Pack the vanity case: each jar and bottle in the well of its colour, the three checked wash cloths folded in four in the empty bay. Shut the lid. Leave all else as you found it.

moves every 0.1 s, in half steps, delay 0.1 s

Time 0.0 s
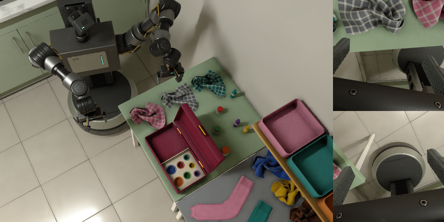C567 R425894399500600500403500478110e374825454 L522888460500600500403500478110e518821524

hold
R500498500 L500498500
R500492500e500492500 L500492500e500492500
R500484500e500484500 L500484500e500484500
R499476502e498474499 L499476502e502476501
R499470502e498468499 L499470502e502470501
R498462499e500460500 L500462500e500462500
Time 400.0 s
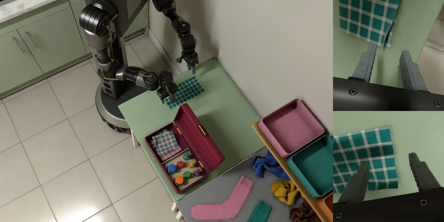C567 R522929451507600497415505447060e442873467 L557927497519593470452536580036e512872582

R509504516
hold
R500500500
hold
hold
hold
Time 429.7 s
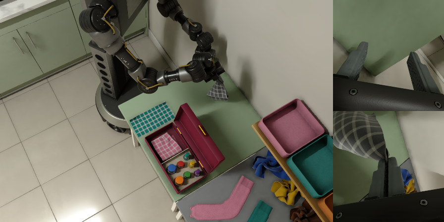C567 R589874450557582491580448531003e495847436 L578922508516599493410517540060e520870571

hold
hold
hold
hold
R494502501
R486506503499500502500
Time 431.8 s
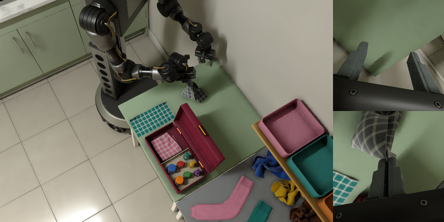C567 R550900459537592487592462494003e464869462 L578922508516599493410517540060e520869571

R454544510508532506500e462506474
R457542509509532504500e467504474
R460542509509532504500e468502476
R460542509509532504500
R462542510509534504500
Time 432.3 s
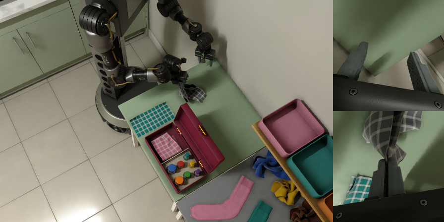C567 R540910461530594485588466468003e454870455 L578922508516599493410517540060e520869571

R462540510508534503500
R465538508506534502500
R465538508506534502500
R468538507504534501500
R470536508504534501500
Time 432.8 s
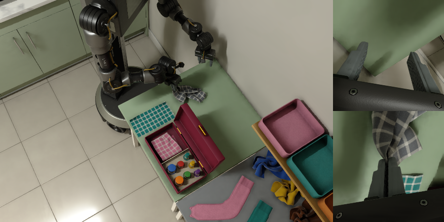C567 R530921463523596483573472438003e448870448 L578922508516599493410517540060e520869571

R471536507503534499500
R470536508504534501500
R473534508503532499500
R475528507503528499500
R479524505503522499500
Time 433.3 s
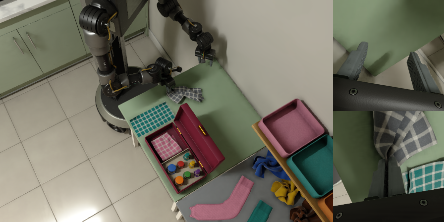C567 R523930465517596480552473419003e446869442 L578922508516599493410517540060e520869571

R487516505503516499500
R493510503500510500500
R497504501
hold
hold
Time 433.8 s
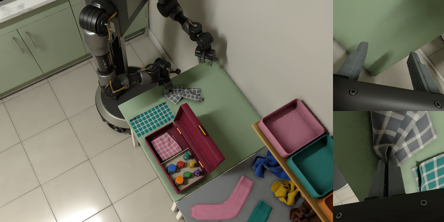C567 R520934466515597479543474413003e446868441 L578922508516599493410517540060e520869571

hold
R499502502503500502500
R499502502505500503500
R498504503508502506500
R498506503509502508500
R496510502510500510500
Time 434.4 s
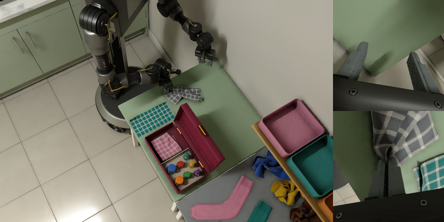C567 R520934466513598482543478412003e444870445 L578922508516599493410517540060e520869571

R496510502510500510500
R494508501510502507500
R497504501507502505500
R497502501503500502500
hold
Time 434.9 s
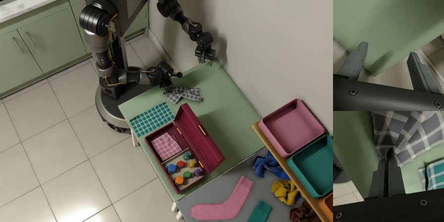C567 R519936467506599491543489411003e442872456 L578922508516599493410517540060e520869571

hold
hold
R500500500500500500515
R500500500500500500508
hold
hold
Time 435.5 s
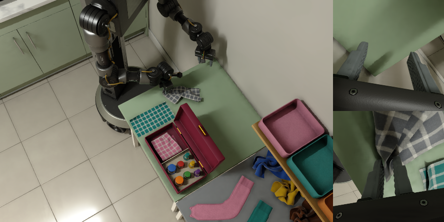C567 R519936467506599491544489411018e442872456 L578922508516599493410517540060e520869571

hold
R500500500
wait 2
R497500498
R492500497
R486498495
R485498494
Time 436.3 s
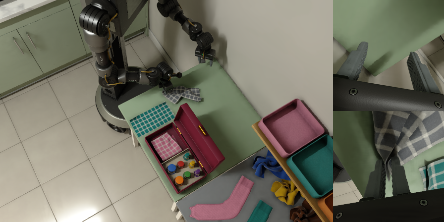C567 R518936466506599491544489411011e442872456 L578922508516599493410517540060e520869571

R486498495
R490498498
R494500498
hold
R500500500
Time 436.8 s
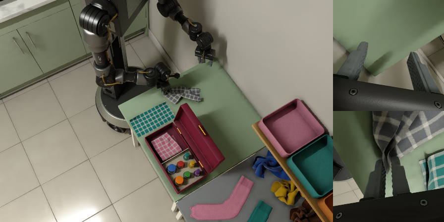C567 R515936465506599491544489411011e438872456 L578922508516599493410517540060e520869571

hold
hold
R500500500500500500489
hold
hold
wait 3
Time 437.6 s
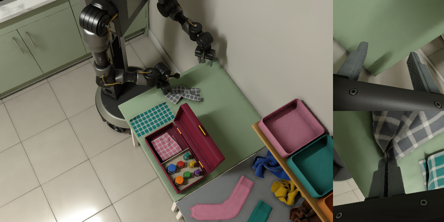C567 R515936465506599491544489411002e438872456 L578922508516599493410517540060e520869571

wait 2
R500496500
R502492501498500499500
R503486502497498498500
R504480501495498497500
R507474497495498494500
R507468497493498493500
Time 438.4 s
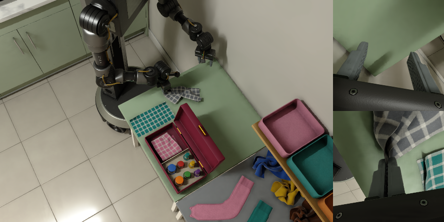C567 R516933466507599489545487411002e438872455 L578922508516599493410517540060e520869571

R508466498493496493500
R508466498493496493500
R506470499495496494500
R506476499496498495500
R504484501497498498500
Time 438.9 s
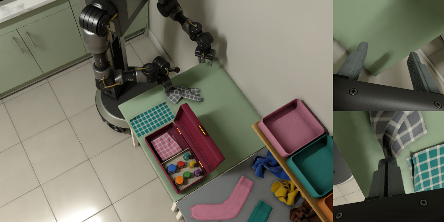C567 R518925465514598484546479414002e438871451 L578922508516599493410517540060e520869571

R503490499497500498500
hold
hold
hold
hold
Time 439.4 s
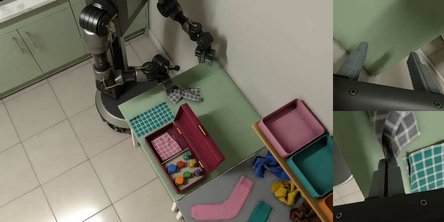C567 R518922465516597482546477414002e438871450 L578922508516599493410517540060e520869571

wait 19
R503494499498496499500
R507488497498492499500
R513480495496488499500
R516472494494484498500
R524462490491478496500
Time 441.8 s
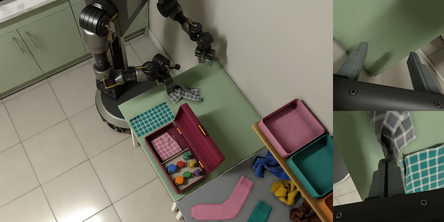C567 R520919464518597481551474418002e439871450 L578922508516599493410517540060e520869571

R527456489491472496500
R532450488489468495500
R532448488489468495500
R535446488490468493500
R534446490490468493500
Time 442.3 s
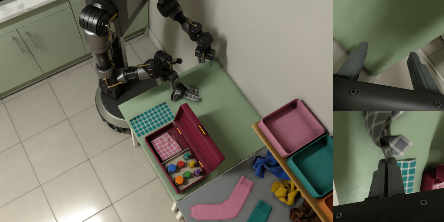C567 R527909462526594478567466434002e442871452 L578922508516599493410517540060e520869571

R532448488490468490500
R534448490490468490500
R535446488490468493500
R537444489489470492500e528502541
R537446492486472493500e531500529
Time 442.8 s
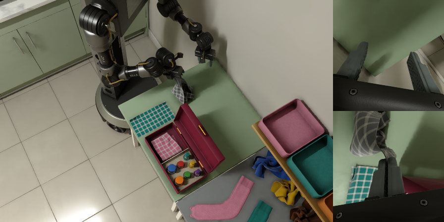C567 R536894458539590480581456461002e446872458 L578922508516599493410517540060e520869571

R539446493485474494500e536496515
R540444491485474494500
R540444491484474491500
R540442491482476490500
R539444493484476491500
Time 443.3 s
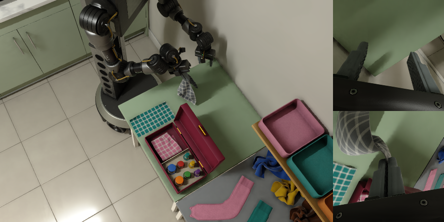C567 R547879456550584479584447488002e455871463 L578923508516599493410517540060e520869571

R539444493484476491500
R538448495485476494500
R535450495482476495500
R532454496481476496500
R529456493478476500500
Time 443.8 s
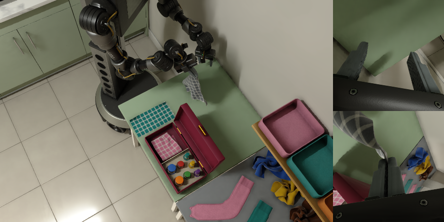C567 R556866455559578479581443514002e465869466 L578922508516599493410517540060e520869571

R525460495478476500500
R524462497478476500500
R524462497478476497500
R521466498481478496500
R517474497485484497500
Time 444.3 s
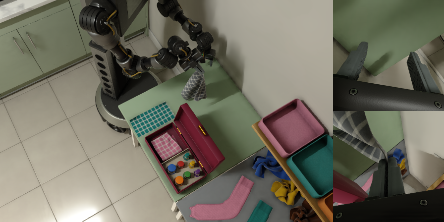C567 R563856454564573477574448542002e474866466 L578922508516599493410517540060e520869571

R511482498490488498500e509496487
R507488500493492500500e503498482
R503494499
hold
hold
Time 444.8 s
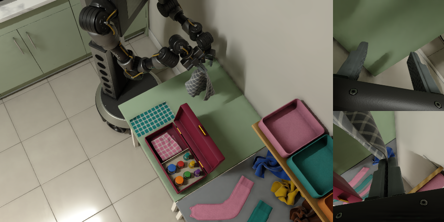C567 R565852453567571477570450551002e476865464 L578922508516599493410517540060e520869571

hold
hold
hold
hold
hold
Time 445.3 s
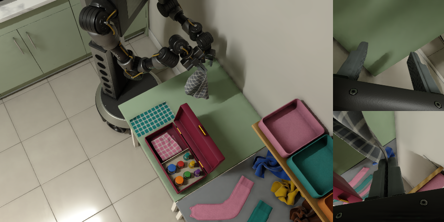C567 R565852453567571477570450551002e476865464 L578922508516599493410517540060e520869571

hold
hold
hold
hold
hold
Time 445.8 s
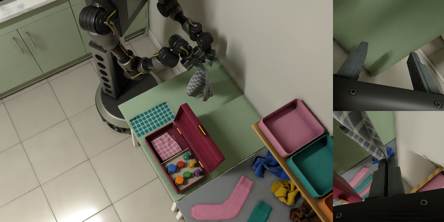C567 R565852453567571477570450551002e476865464 L578922508516599493410517540060e520869571

hold
hold
hold
hold
hold
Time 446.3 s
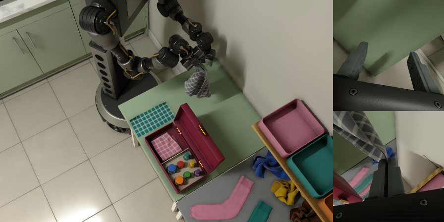C567 R565852453567571477570450551002e476865464 L578922508516599493410517540060e520869571

hold
hold
hold
hold
hold
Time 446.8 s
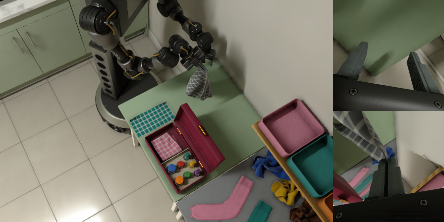C567 R565852453567571477570450551002e476865464 L578922508516599493410517540060e520869571

hold
hold
hold
hold
hold
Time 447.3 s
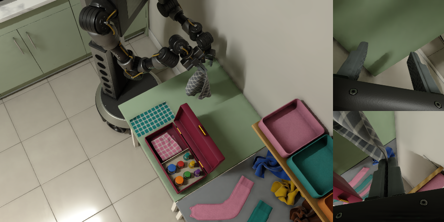C567 R565852453567571477570450551002e476865464 L578922508516599493410517540060e520869571

hold
hold
hold
hold
hold
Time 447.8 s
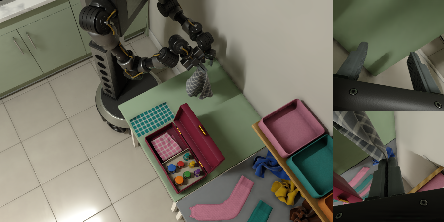C567 R565852453567571477570450551002e476865464 L578922508516599493410517540060e520869571

hold
hold
hold
hold
hold
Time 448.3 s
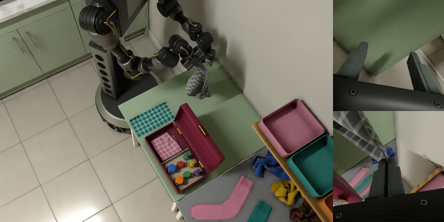C567 R565852453567571477570450551002e476865464 L578922508516599493410517540060e520869571

hold
hold
hold
hold
hold
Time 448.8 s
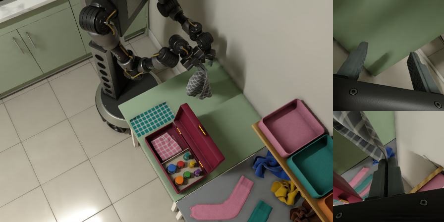C567 R565852453567571477570450551002e476865464 L578922508516599493410517540060e520869571

hold
hold
hold
hold
hold
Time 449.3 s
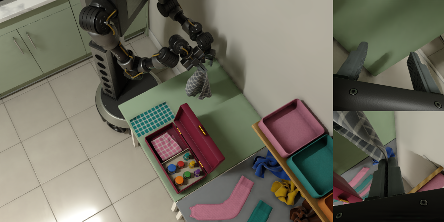C567 R565852453567571477570450551002e476865464 L578922508516599493410517540060e520869571

hold
hold
hold
hold
hold
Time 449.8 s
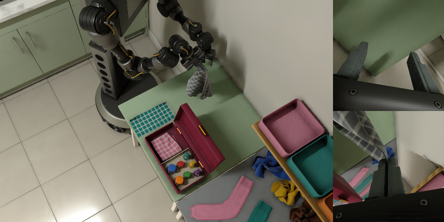C567 R565852453567571477570450551002e476865464 L578922508516599493410517540060e520869571

hold
hold
hold
hold
hold
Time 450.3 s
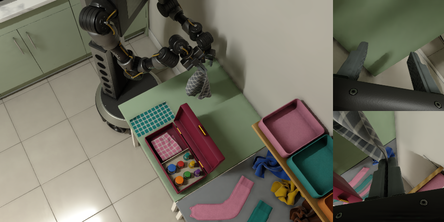C567 R565852453567571477570450551002e476865464 L578922508516599493410517540060e520869571

hold
hold
hold
hold
hold
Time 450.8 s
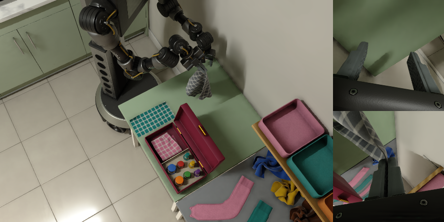C567 R565852453567571477570450551002e476865464 L578922508516599493410517540060e520869571

hold
hold
L499496497497502501500
L497492493497506501500
L495488487493510503500
L494484481492512504500
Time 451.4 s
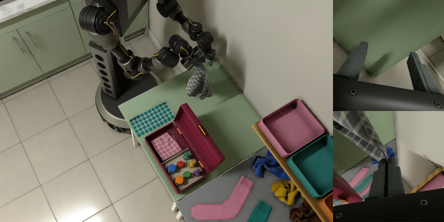C567 R565852453567571477570450551002e476865464 L578922507515598492411517541060e519869571

L495488487
hold
L500500500500502500500e513498502
Le519498501
Le520496499
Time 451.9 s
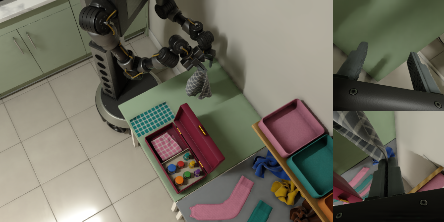C567 R565852453567571477570450551002e476865464 L577920505513598488413517546060e517869567

Le517496497
Le521494495
Le524494497
Le527492497
Le529492496
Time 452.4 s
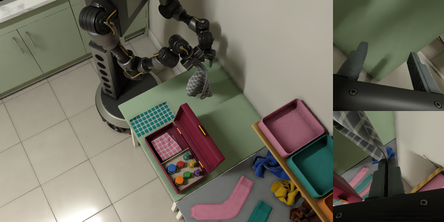C567 R565852453567571477570450551002e476865464 L577920505513598488413517546060e523868567

Le533490498
Le539488500
Le542486502
Le545486505
Le549482510
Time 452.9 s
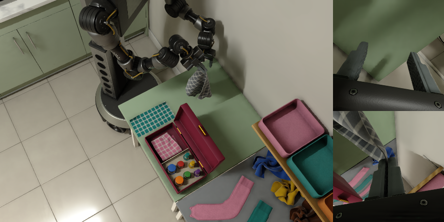C567 R565852453567571477570450551002e476865464 L577920505513598488413518546060e532865568

Le554478513
Le556476517
Le558472518
Le560470519
Le559466517
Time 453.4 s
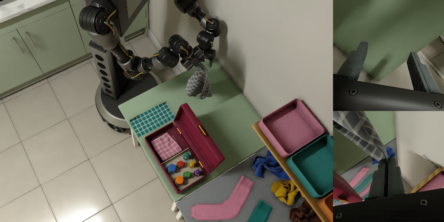C567 R565852453567571477570450551002e476865464 L577920505513598488413518546060e545860571

Le557464516
Le557458513
Le555458509
L498502499
L496506499
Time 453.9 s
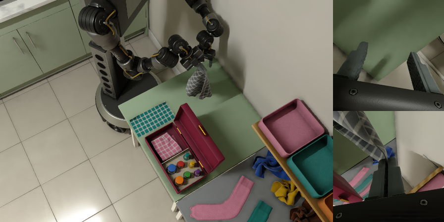C567 R565852453567571477570450551002e476865464 L577919505513598488413518546060e556853574

hold
hold
hold
hold
hold
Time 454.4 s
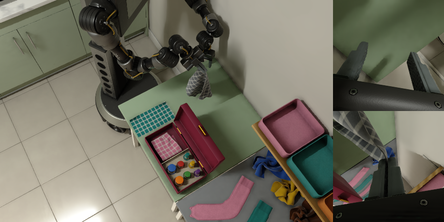C567 R565852453567571477570450551002e476865464 L576920505513598488413517546060e555854574

hold
hold
hold
hold
hold
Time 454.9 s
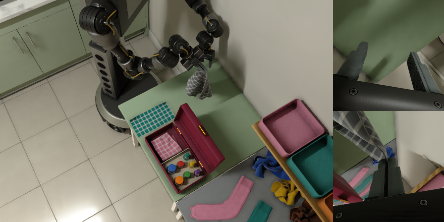C567 R565852453567571477570450551002e476865464 L576920505513598488413517546060e555854574

hold
hold
hold
hold
Le483512496
Le459528489
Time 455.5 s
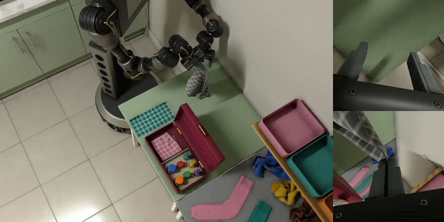C567 R565852453567571477570450551002e476865464 L576920505513598488413517546060e555854574

L498500499e441536483
Le436536480
Le436532480
Le437528483
Le440524485
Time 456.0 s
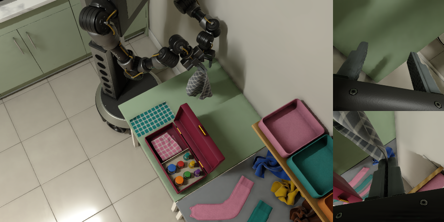C567 R565852453567571477570450551002e476865464 L576920504512598487413517546060e542861570

Le443522487
Le449520493
Le455516498
Le460514501
L500500500
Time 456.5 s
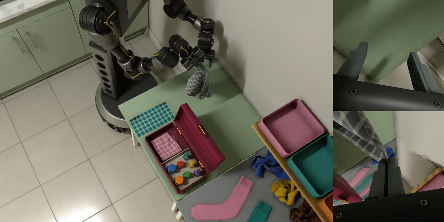C567 R565852453567571477570450551002e476865464 L576920505512598488413516546060e528866567

hold
hold
hold
R503500499503502499500
R508500498504504501500
